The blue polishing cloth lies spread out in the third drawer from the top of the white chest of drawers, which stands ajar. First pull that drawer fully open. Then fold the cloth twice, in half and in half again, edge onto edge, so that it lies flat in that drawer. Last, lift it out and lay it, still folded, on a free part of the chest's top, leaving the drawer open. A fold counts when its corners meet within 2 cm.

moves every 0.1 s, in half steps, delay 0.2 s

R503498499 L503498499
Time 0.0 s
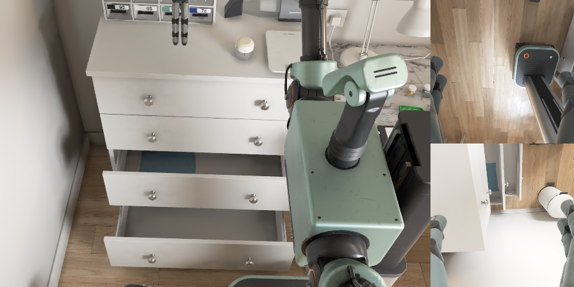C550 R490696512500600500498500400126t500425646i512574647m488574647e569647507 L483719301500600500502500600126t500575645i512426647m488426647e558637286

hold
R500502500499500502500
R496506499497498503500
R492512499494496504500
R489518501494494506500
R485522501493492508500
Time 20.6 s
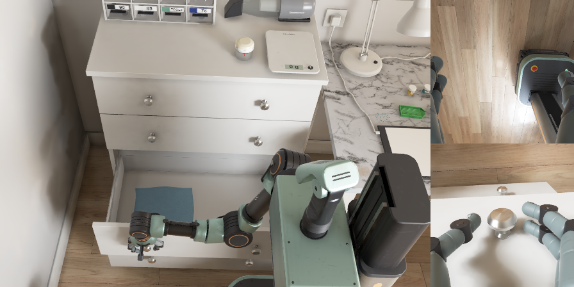C550 R458897447500599516400500501048t500468645i512530646m488534646e537845440 L483789301500600500502500600126t500575645i512426647m488426647e558707286

R504442501495498515500
R501418503492498523500
R497402501494498525500
R493394502494498525500
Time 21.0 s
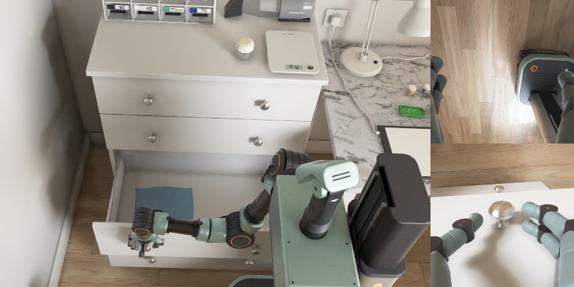C550 R458890447494599514400494501044t500469646i512530646m488531647e540847439 L483789301500600500502500600126t500575645i512426647m488426647e558707286

R490396505492498525500
R490402516490500524500
R494422523489508520500
R497456527489522509500
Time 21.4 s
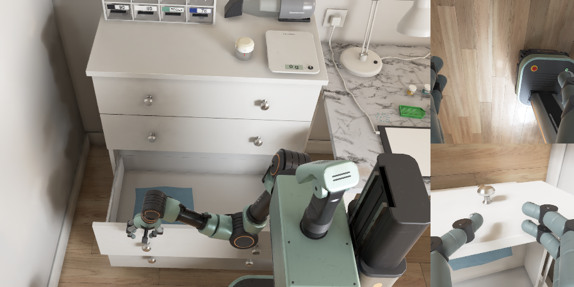C550 R456865448473596507404472501044t500469646i512530646m488530647e541847442 L483789301500600500502500600126t500575645i512426647m488426647e558707286

R499480527486530504500
R501492528487534502500
R502494532487534502500
R503496535485534501500
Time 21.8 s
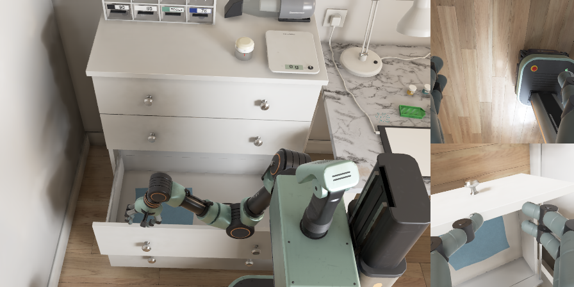C550 R455857453467594504407467516044t500469646i512530646m488530647e540847449 L483789301500600500502500600126t500575645i512426647m488426647e558707286

R504498537485534501500
R504498537485534501500
R504498537485534501500
R504500537487534502500
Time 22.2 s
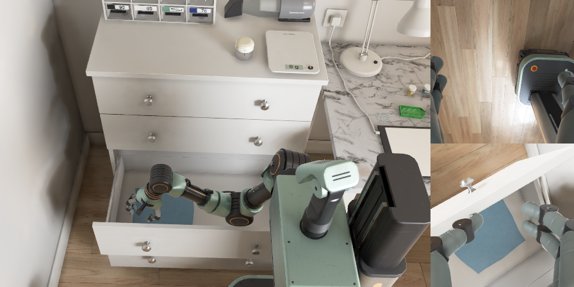C550 R456856460467594503415469543044t500469646i512530646m488530647e540846461 L483789301500600500502500600126t500575645i512426647m488426647e558707286

R503500535487534502500
R506500534485534501500
R507502536485534501500
R507506536487532502500
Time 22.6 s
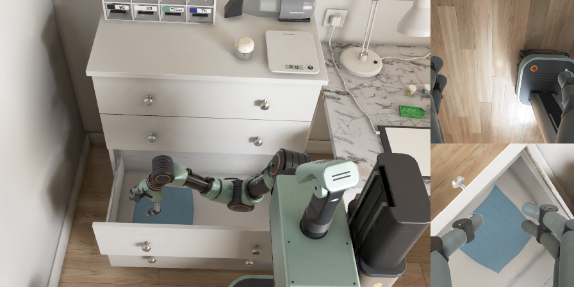C550 R456857469466594501432475569044t500469646i512530646m488530647e543844476 L483789301500600500502500600126t500575645i512426647m488426647e558707286

R509506537487534502500
R512508538487534500500
R514512541487534500500
R514516541487534500500
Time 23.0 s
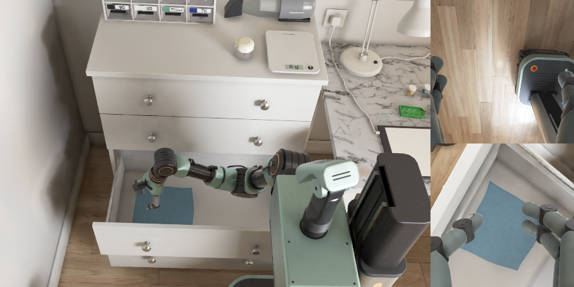C550 R458858477466594500452482586044t500469646i512530646m488530647e548840487 L483789301500600500502500600126t500575645i512426647m488426647e558707286

R516518539487534500500
R518518540487534502500
R519518538487534502500
R516516535489532501500
